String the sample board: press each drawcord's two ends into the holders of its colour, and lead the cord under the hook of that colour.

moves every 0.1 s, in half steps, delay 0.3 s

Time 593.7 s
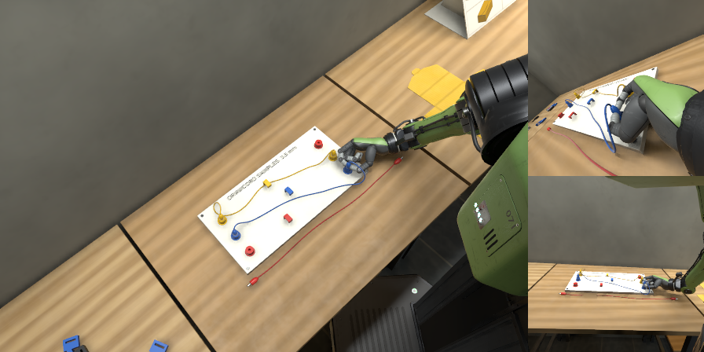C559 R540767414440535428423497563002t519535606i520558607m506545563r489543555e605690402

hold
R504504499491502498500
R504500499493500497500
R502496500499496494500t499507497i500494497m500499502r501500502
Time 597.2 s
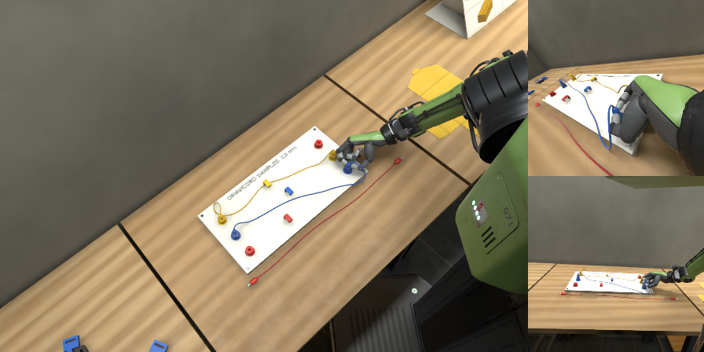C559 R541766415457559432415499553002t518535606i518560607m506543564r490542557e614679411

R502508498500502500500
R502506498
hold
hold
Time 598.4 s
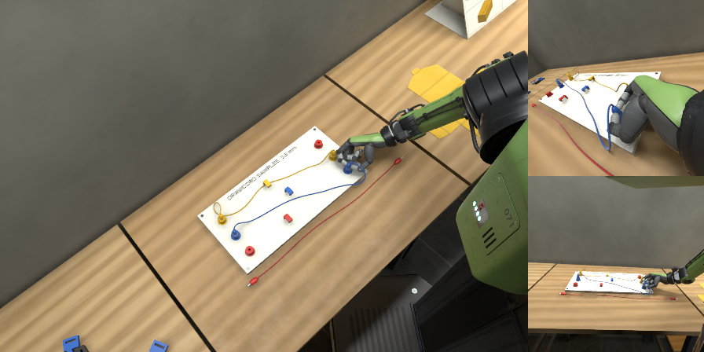C559 R541768415455560433417500556003t520534605i518559606m506544563r490542556e614680410

R502502498500500500500t499510496i502490496m500501500r500501500
R502500498500498500500t499509497i502491497
R502496498
Ri501492497
R499496496
R499496496t499508496
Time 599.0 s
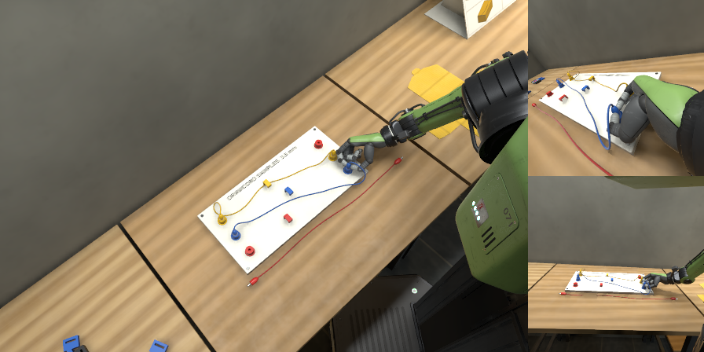C559 R541768415456560433416500555003t520535606i519559607m506545563r490543556e614679410

hold
hold
Rt500507496i502493496m500500501
R500498498t500502499i501497498m500499505r500498504
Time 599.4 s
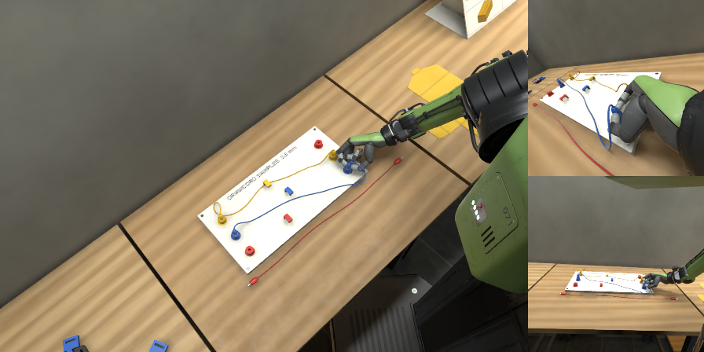C559 R541767415456560433416500555002t519535606i518560608m506545563r490543556e614679410

R505496503t499496501i499503499m500500506r500498507
R510496510500498500500t499495501i499504500m500498508r500500507
R516496519t499491501i499508500m500499507r500499506
R519492525500498500500t500495500i500504500m500499504
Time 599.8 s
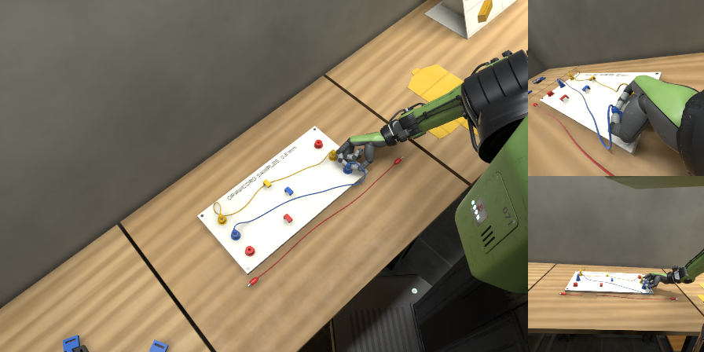C559 R541767415456559433416500555002t518535606i519560608m506544566r490542558e614679410

R520484527500494500500t499495500i499505500m500500502
R515474524500490500500
R510462518502484500500
R504450511500478500500i500501500
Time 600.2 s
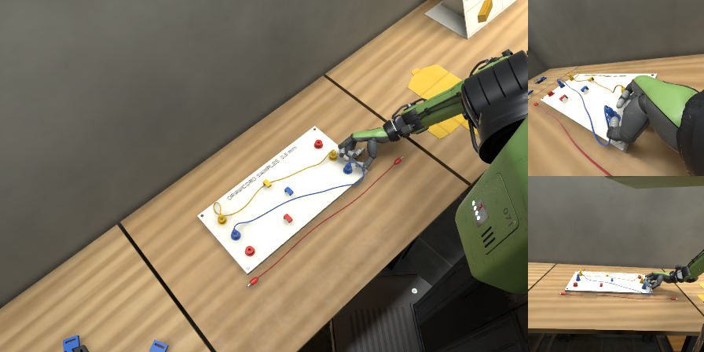C559 R544766419457559432415500553012t517527607i518566608m506543573r490541565e614678412

R499442504500474500500
R494442499500472500500
R493450495500474500500
R493462495500480500500t500499499
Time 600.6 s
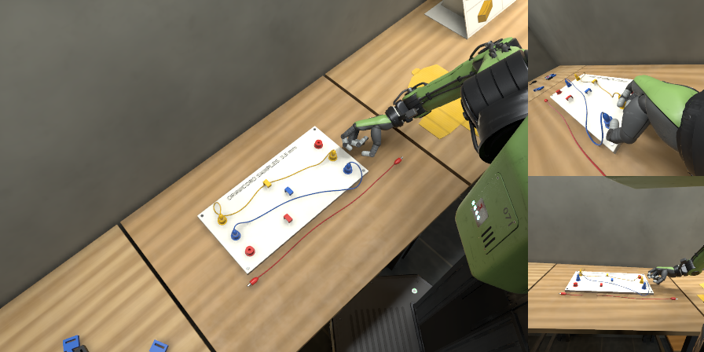C559 R547758423466560428410500543016t517525607i517569608m506543574r490541566e613670419

R497476496498488500500
R500490498
hold
hold
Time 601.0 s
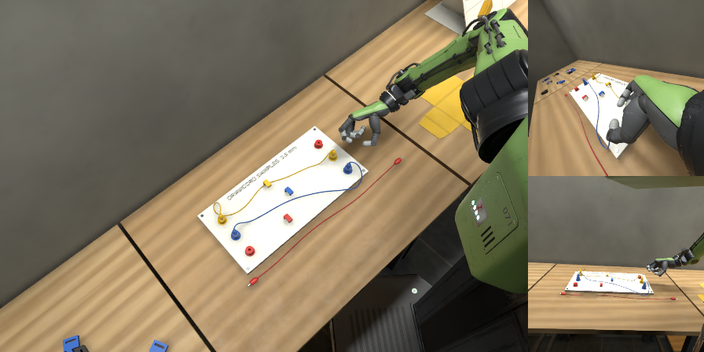C559 R545748422480560423403500525016t517525607i517569608m506543574r490541566e609660427

hold
E498500
E485501
E459502
E426503
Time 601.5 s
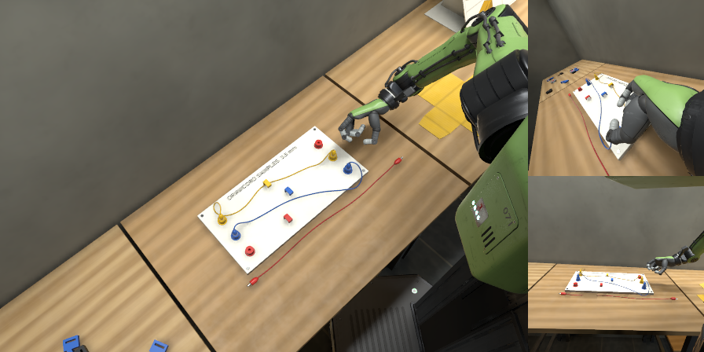C559 R545746422481559422403500523017t517524606i517569608m506543574r490541566e609659428

E395504
E370506
E355506
E351507
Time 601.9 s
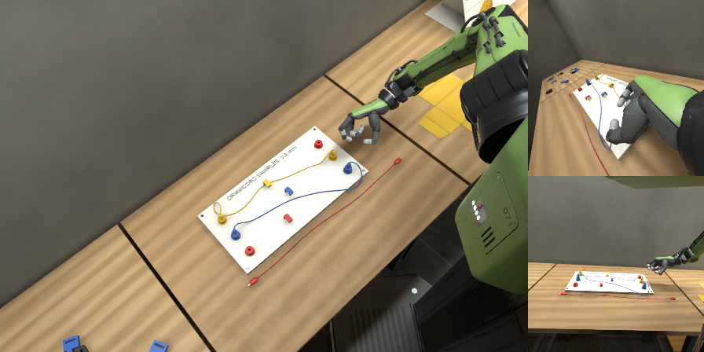C559 R545746422481559422403500523017t517524606i517569608m506543574r490541566e609659428

E358506
E376505
E404504
E438503
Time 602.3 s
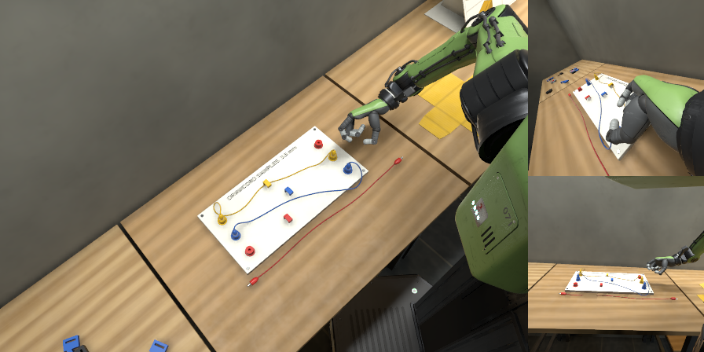C559 R545746422481559422403500523017t517524606i517569608m506543574r490541566e609659427

hold
hold
hold
hold
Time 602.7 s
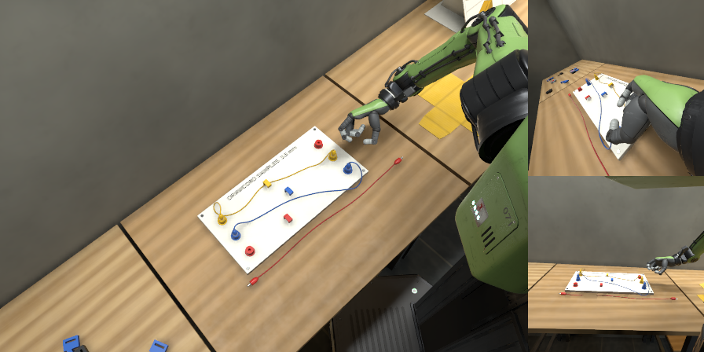C559 R545746422481559422403500523017t517524606i517569608m506543574r490541566e609659428

hold
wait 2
B495500505
B485500516
B471499530
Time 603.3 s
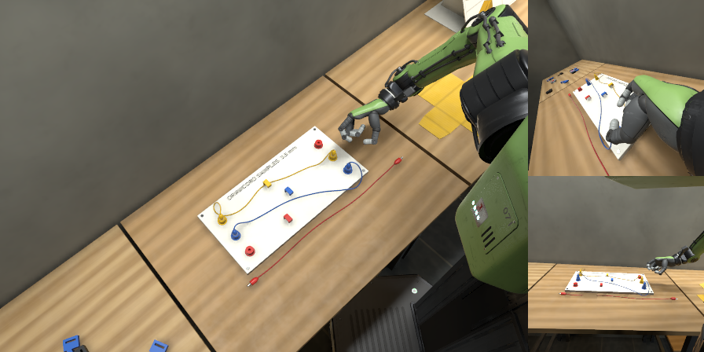C559 R545746422481559422403500523017t517524606i517569608m506543574r490541566e609659428

R504498499 B458498542
B448498551
B443497556
B440497561
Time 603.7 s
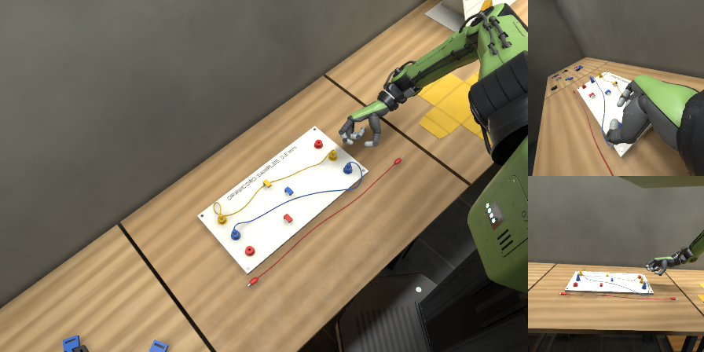C559 R547747418488559420401501515017t517524606i517569608m506543574r490541566e611659429

B441497560
B445497555
B452498548
B463498536
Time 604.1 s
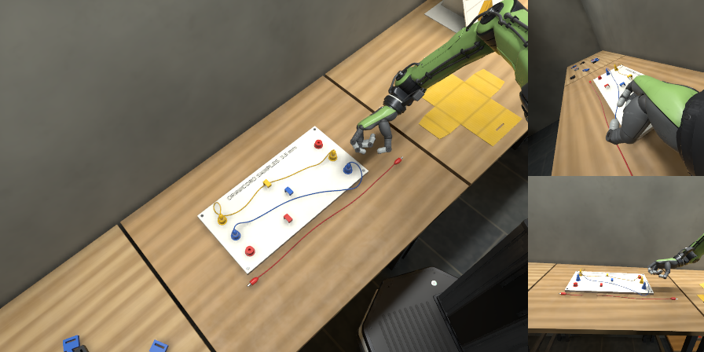C559 R556746410502559420400500498017t517524606i517569608m506543574r490541566e616659433

B476499524
B489499510
R496502500
hold
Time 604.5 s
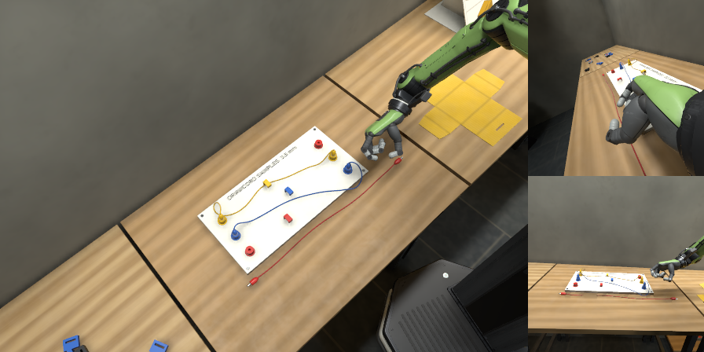C559 R562746407511559420401500486017t517524606i517569608m506543574r490541566e618659435

hold
hold
hold
hold
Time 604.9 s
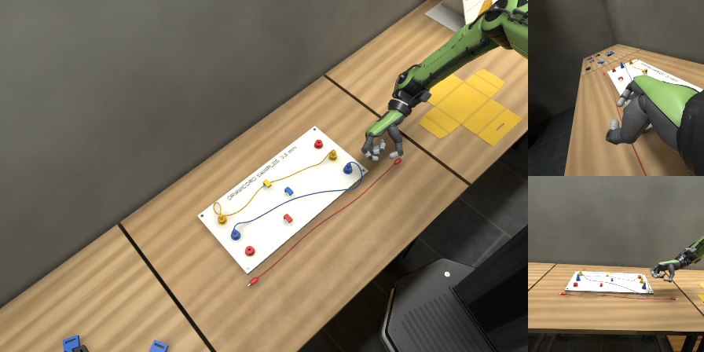C559 R562747407512560421401500486017t517524606i517569608m506543574r490541566e618659436

hold
B500500500 E507499
E528496
E560491
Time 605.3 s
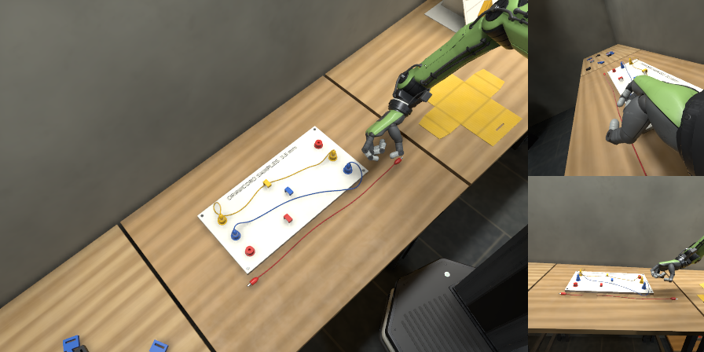C559 R562747407512559420401500486017t517524606i517569608m506543574r490541566e618659436

E593486
E617483
E627482
E620483
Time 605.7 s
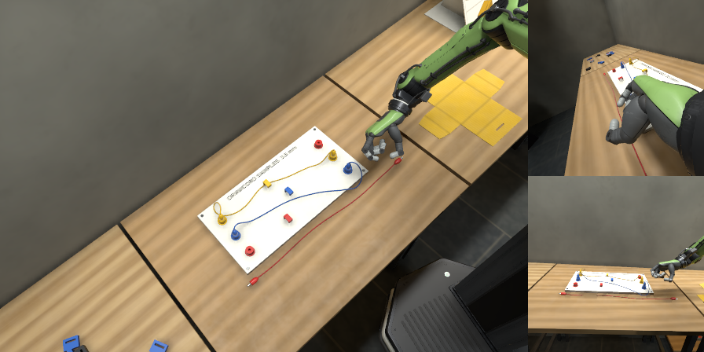C559 R562746407512559420401500486017t517524606i517569608m506543574r490541566e618659436

E597486
E563490
hold
hold
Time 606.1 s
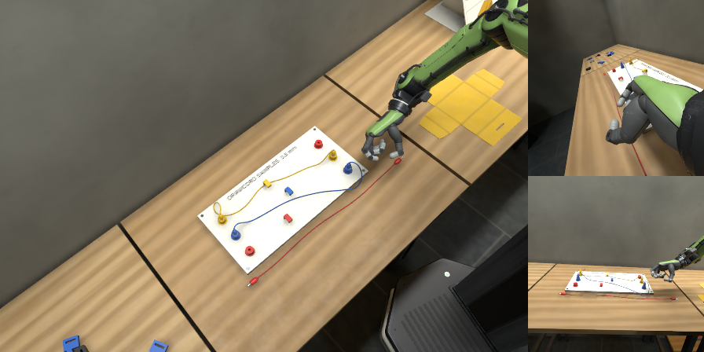C559 R562747407512559420401500486017t517524606i517569608m506543574r490541566e618659436

hold
hold
hold
hold
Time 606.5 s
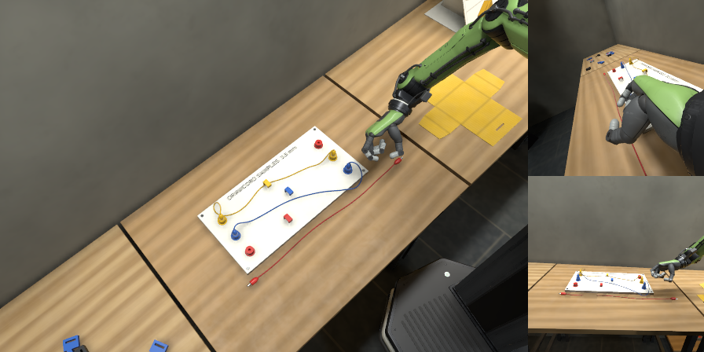C559 R562747407512559420401500486017t517524606i517569608m506543574r490541566e618659436

hold
Rt500499503i499503504
Rt501491512i498512513
Rt502478517i498526516
Rt501470514i499527511
Rt498473505i500521503
Ri501511499
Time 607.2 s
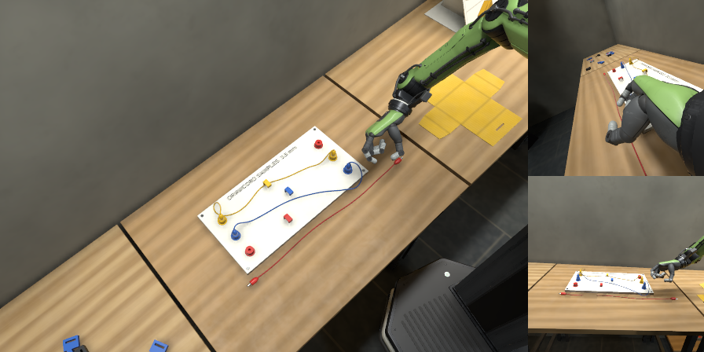C559 R562747407512559420401500486034t518515618i515583621m506543574r490541566e618659436

Rt498494498
hold
Rt499502501i500498501
R495498497504496501500i500497501
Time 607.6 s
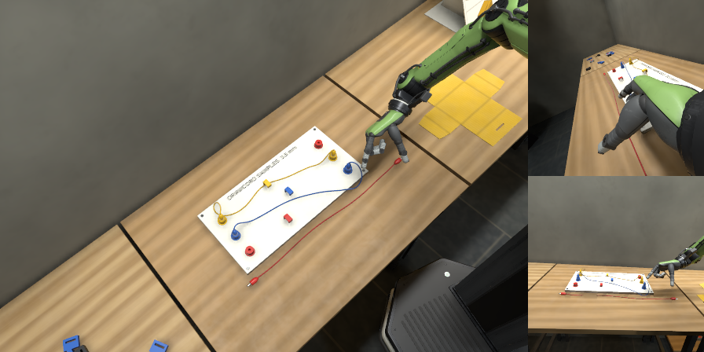C559 R562747407512559420401500486070t516489623i515605624m506543574r490541566e618659436

R490496494511490504500t500505502
R488494492515486505500t500504501i500496501
R488494492517484504500t500506502i500493502
R486494491517484504500t500501500i500497501
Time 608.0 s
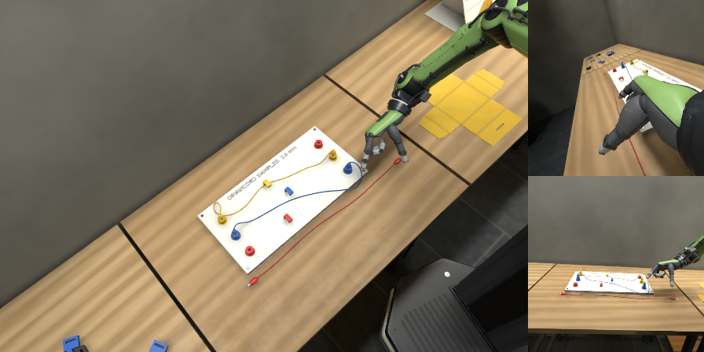C559 R561746406513561422401500483068t515490624i515604624m506543574r490541566e618659436

R486492491517482504500t500503500i500495500
R486492491517482504500i500497499
R486494491518482506500t500505500
R486494491518480506500t500507499i500496499
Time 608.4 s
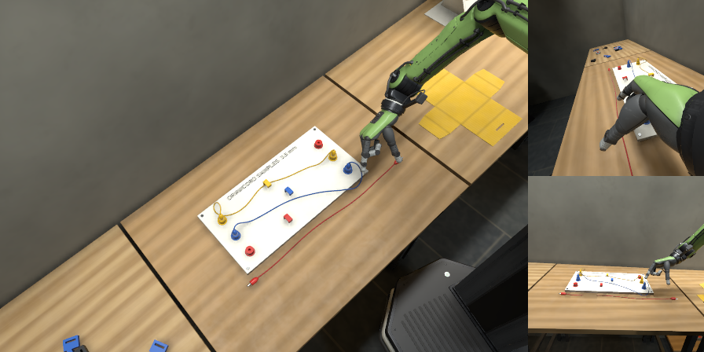C559 R558745405520573434405500470061t515494625i515598626m506543574r490541566e611651439

R486494491520478506500t500499500i500497501
R486494491520478506500t500502501i500490501m500500499r500500499
R483494489520478506500t500504499i500494500m500500501r500500501
R483494489519476504500t500507499i500498499
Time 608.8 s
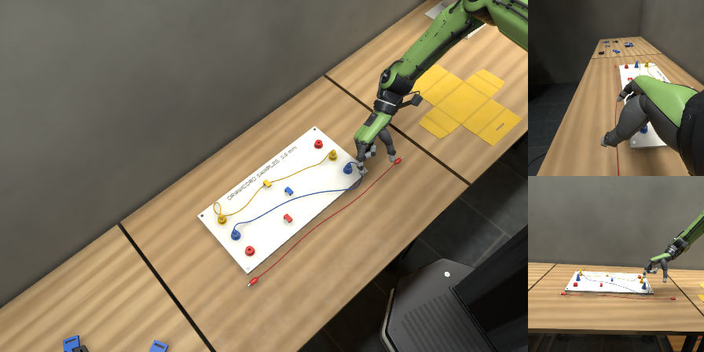C559 R555744403525581447409500458052t515501625i516593625m506543574r490541566e605646440

R485494489519476504500t500506499i500497500r500500501
R486494491520476506500t500509500i500495500
R486494491520474506500t500506500
R486494491519474504500t500509500i500496500
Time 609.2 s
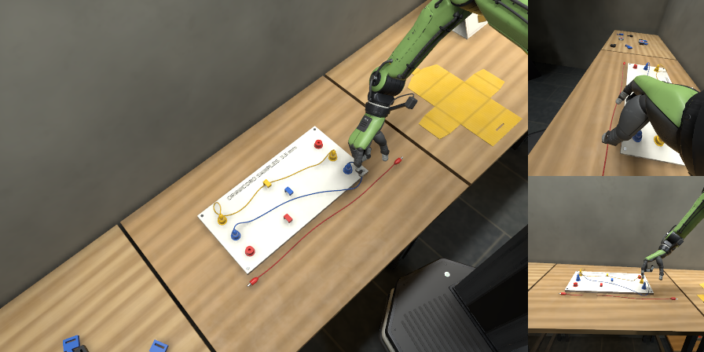C559 R552743401530588464418505443045t515505625i516587625m506543574r490540566e595639439

R486498491519474504500t500504500i500495500
R481500488518474508500t500507500
R476500485519476512500i499495500
R476500483520476516500i499495500
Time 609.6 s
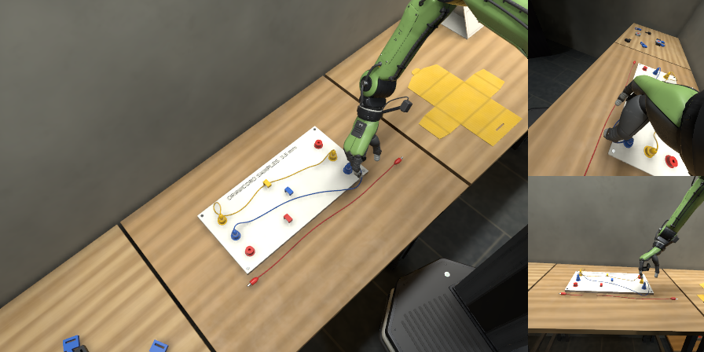C559 R549742399532593484430511429033t515514625i516581626m506543575r490540566e584632436

R476498485518478518500t500504500i500495500
R474496485518478518500t500504500i500494500
R472494486519478520500t500507500i500494500
R470492486519480522500t500505500i500494500
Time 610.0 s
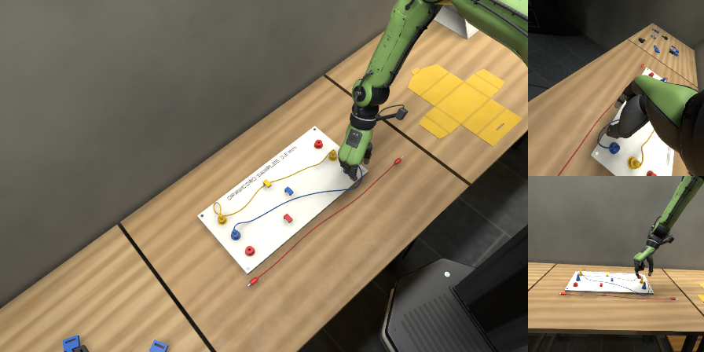C559 R544742397523597503443516419025t515519625i515575626m506543575r490540566e574628431

R469490489518484525500t500505500i500494500
R469488491518486527500t500505500i500494500
R472486492518486525500t500505500i500494500
R480488492520482516500t500505500i501494500
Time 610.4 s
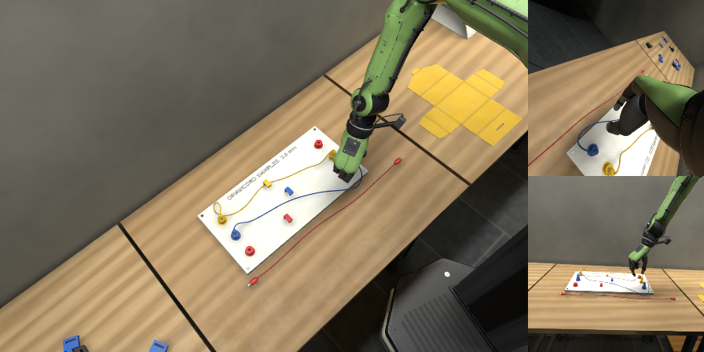C559 R536741394503598521454521414014t515526625i515567626m506543575r490540566e570625428

R488496492522476505500t500506500i501494500
R490498494521476501500t500506500i501494500
R486494493520476506500t500506500i501494500
R484488493521478512500t500506500i501494500
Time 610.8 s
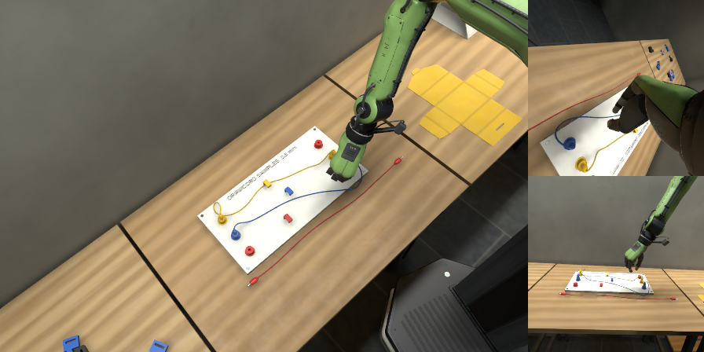C559 R532738392488593535464529411004t515532625i516559626m506543575r490540566e565622425

R485486495522480516500t499506499i500495499
R485484495522480516500t500503499i500497499
R485482495520482516500t500506498i501493498m500500499r500500499
R485482497520482516500t501510497i502489497m500500497r500500497
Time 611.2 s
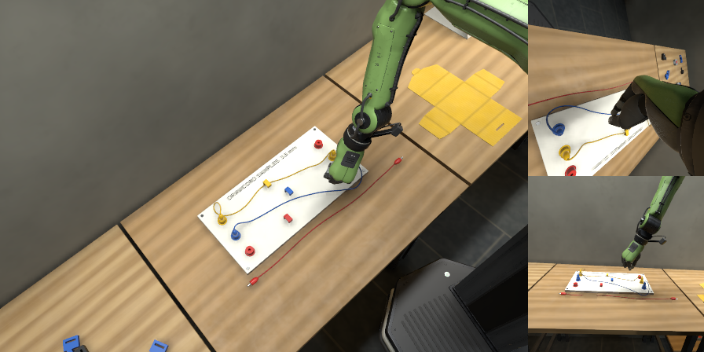C559 R528736391474585546476541412000t515539625i517553626m506543575r490540566e559619419

R487480497522482514500t501512496i502487495
R487480497522484514500m500500497r500500497
R489478498522484514500m500500497r500500497
R491478498522486514500m500500497r500500497
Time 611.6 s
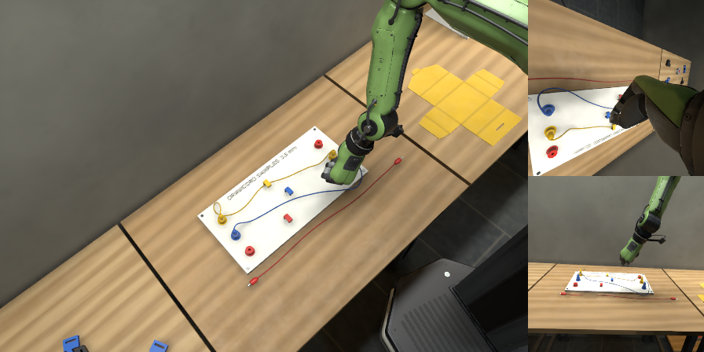C559 R525733391460575553482551416000t515541624i517551626m506543573r490541564e557618418

R492478500519486512500m500500497r500500497
R494478501519486512500m500500497r500501497
R496476501519488512500m500500497
R496476501519488510500m500500497r500501497
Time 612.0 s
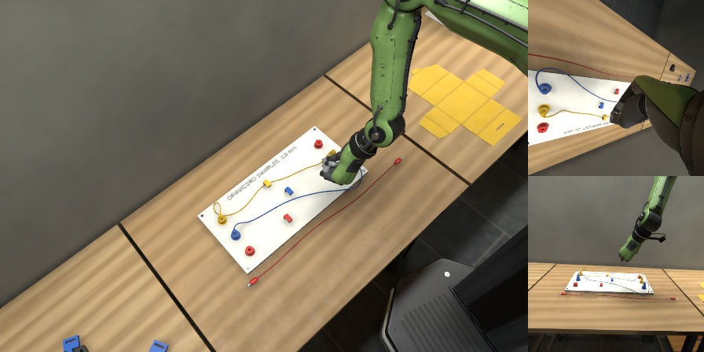C559 R523728391447561559486562423000t515541624i517551625m506543569r490541561e554616414

R496476501519488510500m500500497
R496476501519490510500m500501498r500501498
R498478500516492509500m500501498r500501499
R498484500512494506500m500501499
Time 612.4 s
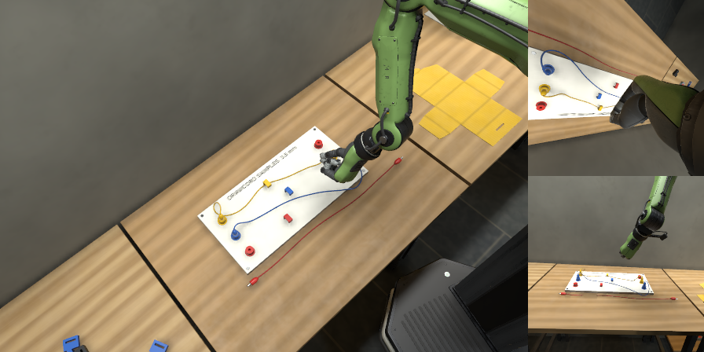C559 R521723391436548561488572431000t515541624i517551625m507543565r490542557e554616413

R500492500505498503500m500501499
hold
hold
R492496510497508505500
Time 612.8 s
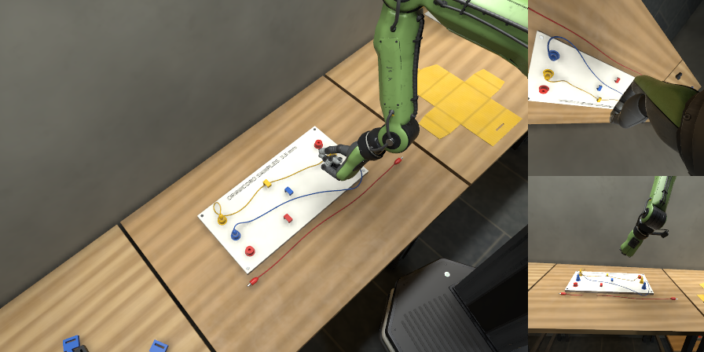C559 R521718391431538561488578438000t515541624i517551625m506544563r490543556e553615412

R486492520492514508500
R485488524488518511500
R485488526488520511500
R486488528488522511500
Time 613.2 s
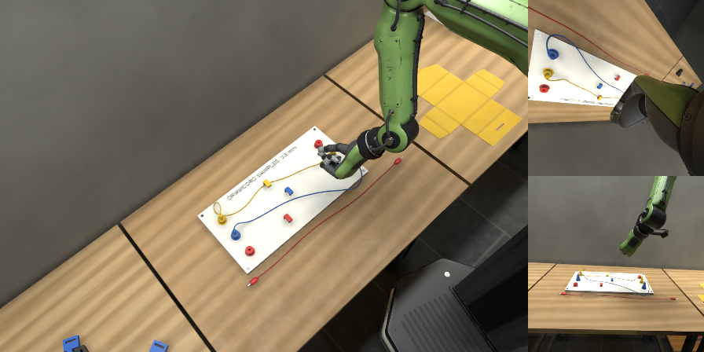C559 R519718393432537564483576438000t515541624i517551625m506545563r490543556e553615413

R488490527486522511500
R490492527484522512500
R490494527484524512500
R492496526482524512500
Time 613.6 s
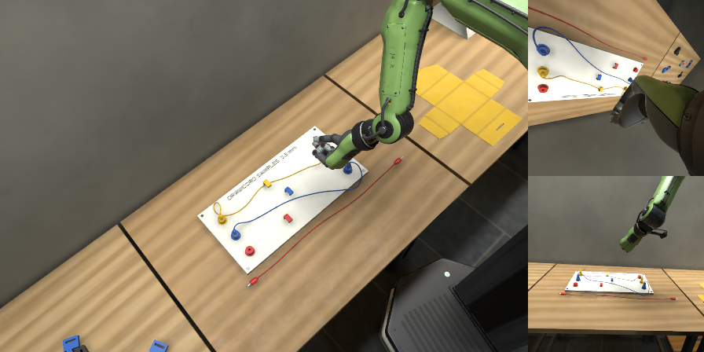C559 R516715400441539571465567434000t515541624i517551625m506545563r490543556e564619424

R493498522482524512500
R496504519480524513500
R495508515480524513500
R498512509478524511500
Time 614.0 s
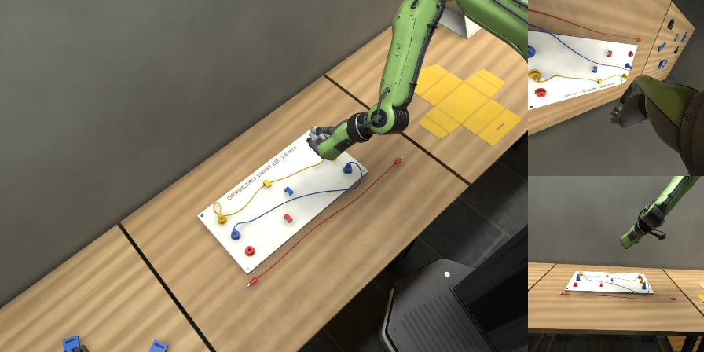C559 R514715406451544575447554434000t515541624i517551625m506545563r490543556e575626432

R497516503478524511500
R495520497477524509500
R498522492475524508500
R497522486475522508500
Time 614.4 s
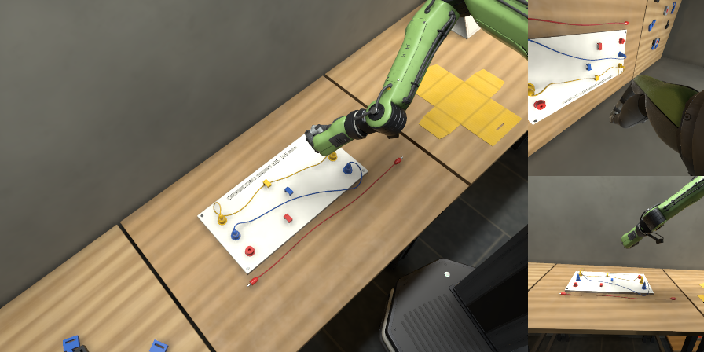C559 R514717408460551576433540438000t514541624i517551625m506545563r490543556e585637436

R496524480475520508500
R497526476475520506500
R496526472475518506500
R494526466477516505500
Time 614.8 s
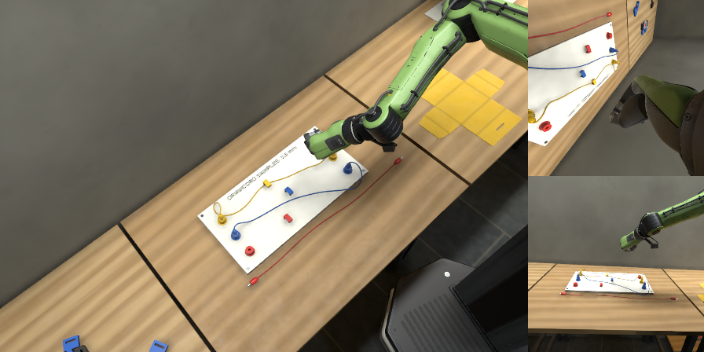C559 R514722407470563572421525445000t515541624i517551625m506545563r490543556e595653435

R494524462476516503500
R495524458476514503500
R494522456476512503500
R492520457478512503500
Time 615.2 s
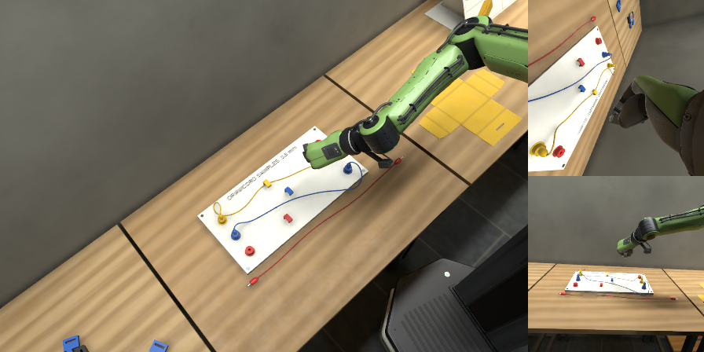C559 R513729399477576561412511454000t515541624i517551625m506545563r490543556e601671427

R493516459482510502500
R496508474490504500500
R500502490
hold
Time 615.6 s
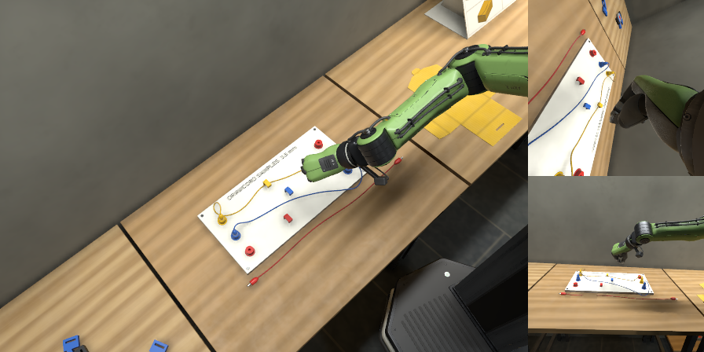C559 R511734390481584550408502461000t515541624i517551625m506545563r490543556e603681419

hold
hold
R500500500
hold
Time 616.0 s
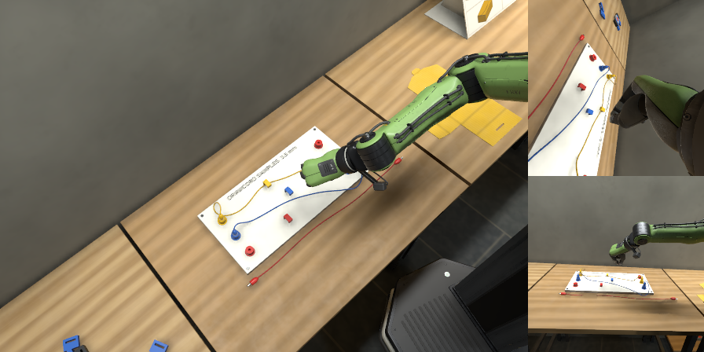C559 R511734388481585549408502461000t514541624i517551625m506545563r490543556e603682418

R500502502
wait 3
R500502500
R500514500e500514502
R500528500e498530502
R500542500e500542500
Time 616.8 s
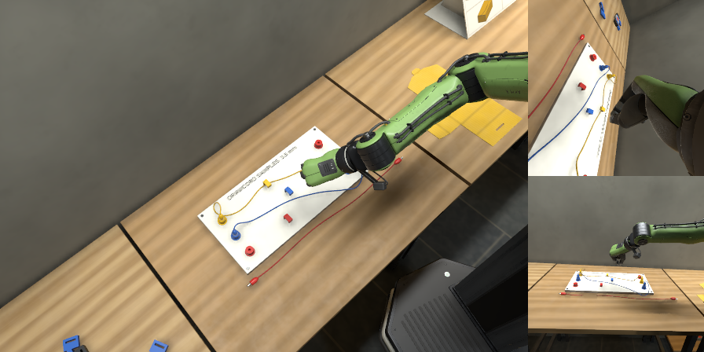C559 R511734389481585549408502461000t514541624i517551625m506545563r490543556e604682418

R500552500e503548495
R500552498e502548498
R502548498e502546498
R502544498e500544500
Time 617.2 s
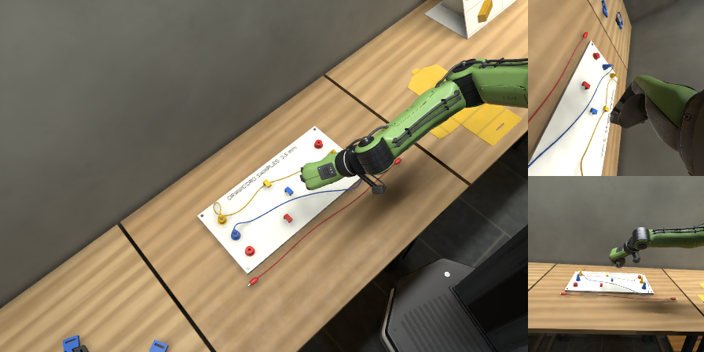C559 R511740389481585549408502461000t515541624i517551625m506545563r490543556e604688418

R502544500e500544500
R500544500e500542500
R500542500e500542502
R500534500e499538504
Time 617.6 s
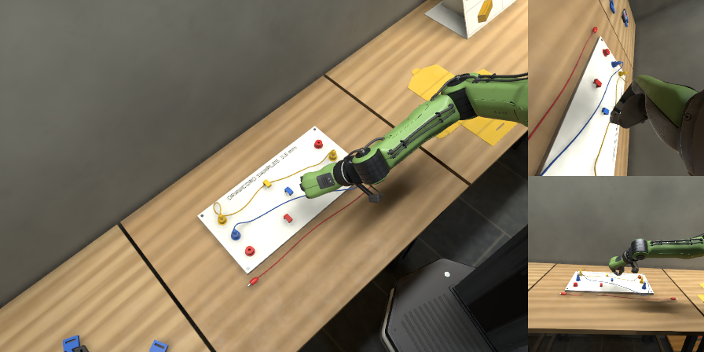C559 R511751389481585549408502461000t515541624i517551625m506545563r490543556e604698418

R502520500e499526504
hold
R500500500
hold
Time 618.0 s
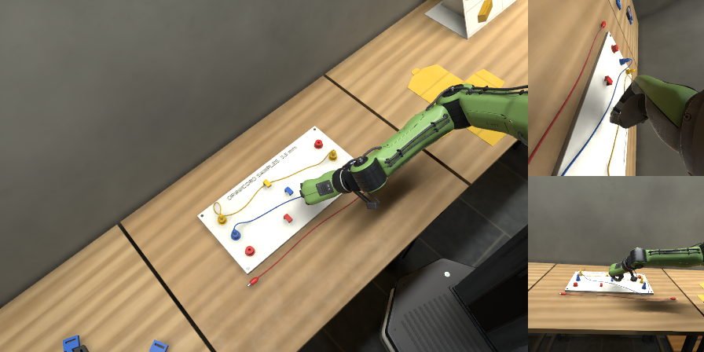C559 R511761389481585549408502461000t515541624i517551625m506545563r490543556e604709419

hold
R502506498498496500500
R503512495498492500500
R505514495500492500500
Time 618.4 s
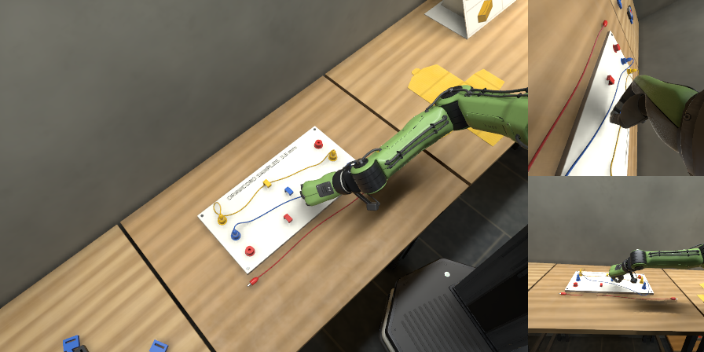C559 R512761389481585549408502461000t514541624i517551625m506545563r490543556e604709419

R505514495500492500500
R503514497500494500500
R502514500500496500500
R498512500500496500500
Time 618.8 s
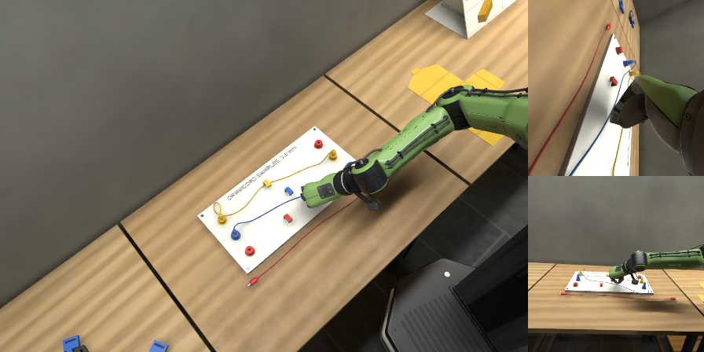C559 R512763388478585547410501457000t514541624i517551625m506545563r490543556e605709419

R497510503
R495506505500502500500
R494504508500504500500
R490502510500506500500
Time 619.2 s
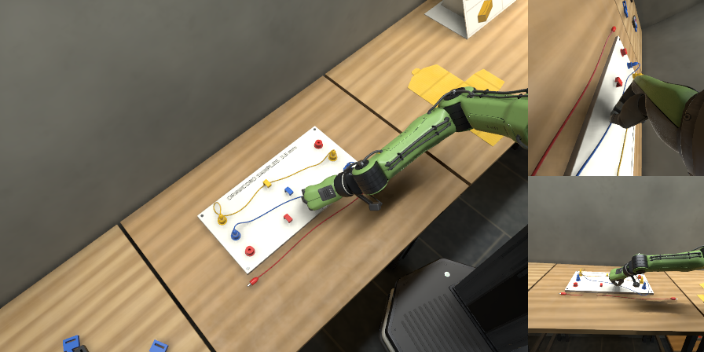C559 R512766388477585547411501454000t515541624i517551625m506545563r490543556e606710418

R487502513500508500500
R485502516500508500500
R485502516500508500500
R486502518500510500500
